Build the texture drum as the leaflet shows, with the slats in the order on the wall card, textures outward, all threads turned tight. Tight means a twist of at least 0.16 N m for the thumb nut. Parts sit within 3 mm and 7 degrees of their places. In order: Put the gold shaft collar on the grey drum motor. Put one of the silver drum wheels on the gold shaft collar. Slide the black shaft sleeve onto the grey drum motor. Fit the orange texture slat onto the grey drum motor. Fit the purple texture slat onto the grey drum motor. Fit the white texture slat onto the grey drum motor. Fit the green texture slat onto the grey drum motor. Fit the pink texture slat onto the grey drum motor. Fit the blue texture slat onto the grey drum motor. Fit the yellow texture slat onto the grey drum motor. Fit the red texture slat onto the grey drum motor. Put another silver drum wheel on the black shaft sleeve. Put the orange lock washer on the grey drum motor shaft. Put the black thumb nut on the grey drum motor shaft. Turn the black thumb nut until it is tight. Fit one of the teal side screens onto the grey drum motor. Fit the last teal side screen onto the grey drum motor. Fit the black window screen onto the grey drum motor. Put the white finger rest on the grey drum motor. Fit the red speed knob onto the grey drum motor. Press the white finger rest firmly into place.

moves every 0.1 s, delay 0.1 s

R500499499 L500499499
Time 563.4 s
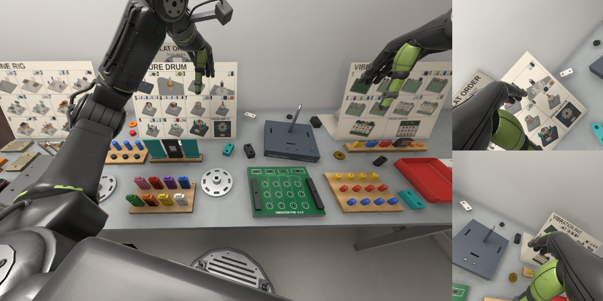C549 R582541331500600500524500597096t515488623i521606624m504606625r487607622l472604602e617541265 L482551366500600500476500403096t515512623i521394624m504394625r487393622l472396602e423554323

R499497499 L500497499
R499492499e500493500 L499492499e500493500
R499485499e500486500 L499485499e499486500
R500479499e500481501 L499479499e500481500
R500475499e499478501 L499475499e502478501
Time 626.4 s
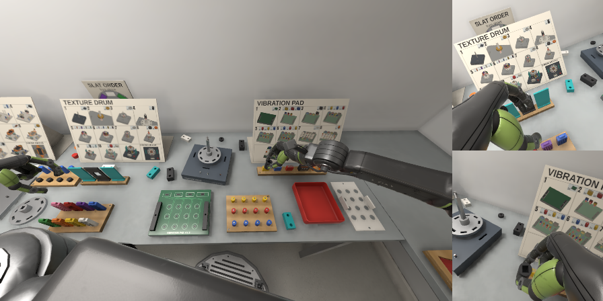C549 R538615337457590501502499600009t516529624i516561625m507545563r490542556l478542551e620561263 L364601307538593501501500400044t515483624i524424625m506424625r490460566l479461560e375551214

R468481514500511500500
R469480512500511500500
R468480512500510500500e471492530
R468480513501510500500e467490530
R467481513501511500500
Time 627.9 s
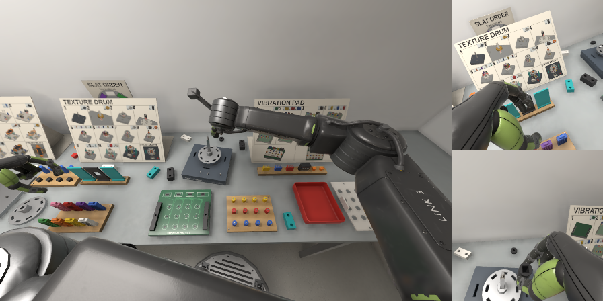C549 R487596361463591521550500587009t515529624i516561625m507545563r490543556l478542551e566554299 L365601307538593501501500400044t515483624i524424625m506424625r490460566l479461560e376550214

R483500507501503500500
R490502504
R496506502500501500500
R499507500
hold
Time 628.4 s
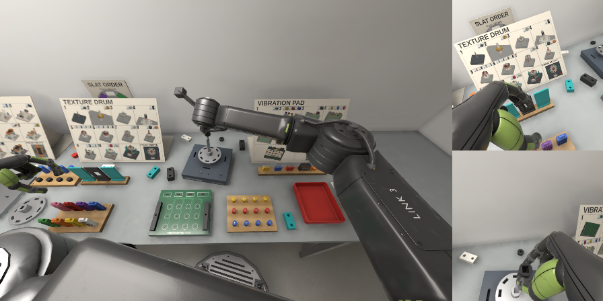C549 R480598364465591523553499585009t515529624i516561625m507545563r490543556l478542551e555555300 L365600307538593501501500400044t515483624i524424625m506424625r490460566l479461560e376550214

R501500499501500501500
hold
R501499500
R500500500
R500504499
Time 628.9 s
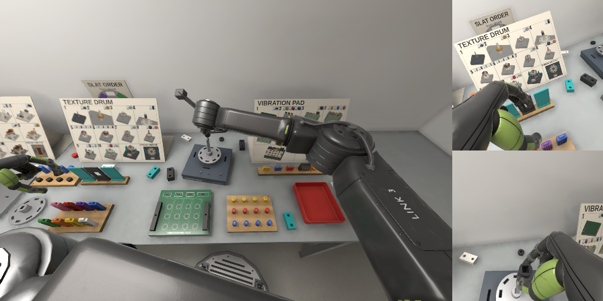C549 R480599364464590524553499584009t515529624i516561625m507545563r490543556l478542551e555555300 L365600307538593501501500400044t515483624i524424625m506424625r490460566l479461560e376550214

R500506499
R500507499
R500507499
R501506498
R501506498
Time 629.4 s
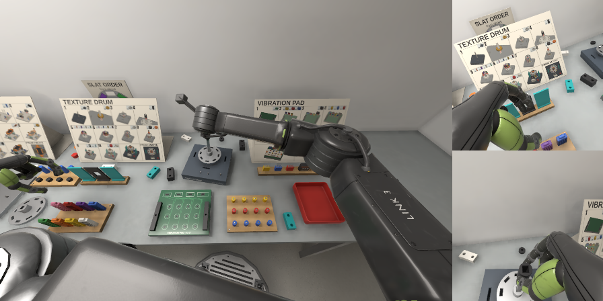C549 R479603364464590524553499585009t515529624i516561625m507545563r490543556l478542551e554557300 L365600307538593501501500400044t515483624i524424625m506424625r490460566l479461560e376550214

R501506499
R501507500
R501507499
R501507499
R501507499
